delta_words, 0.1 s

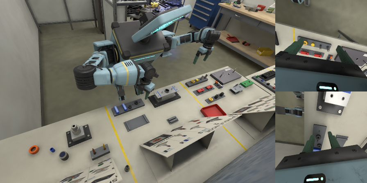R 88 642 564, 0 100 0, 77 0 -64, 45. L 551 573 905, -1 100 -1, 88 1 48, 110. Base. Camera 734, 6 73 68, 100 -8 0

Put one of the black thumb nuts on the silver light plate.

R left 30 down 17 near 12 ccw 5 L right 0 B500500500
